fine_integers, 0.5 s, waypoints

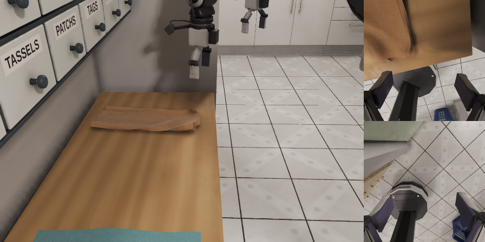R 679 -249 999, 0 0 -100, 0 -100 0, 96. L 550 168 976, 1 1 -100, 46 -89 0, 96. Camera -99 808 1326, 66 -57 -49, -67 -75 -2
67861,-24871,99927,31415,-1,-38,9600,54972,16824,97607,-30468,-7400,-229,9572

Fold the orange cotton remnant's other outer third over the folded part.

67956,-24891,99854,31415,-1,-17,9600,55021,16799,99250,-30460,-7406,-155,9600
